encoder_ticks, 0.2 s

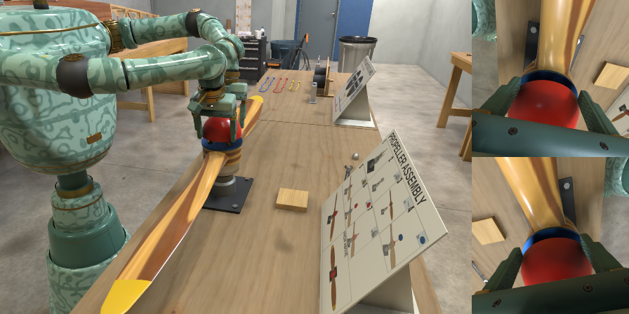R joints 89 -5 -79 42 -126 105 93, 564 49 1078, -4 21 -98, -98 -19 0, 85. L joints 105 31 -110 81 -95 81 124, 546 147 1078, 4 -19 -98, 98 19 1, 85. Torso joints 410. Base. Camera 967 -705 1433, -37 82 -44, 91 42 0
3058,1986,1154,2527,618,3243,3104,85,3246,2395,802,2973,962,2969,3460,85,410,0,0,2048

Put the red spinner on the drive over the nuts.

3041,1994,1160,2544,616,3223,3117,85,3234,2393,801,2972,959,2958,3459,85,410,0,0,2048
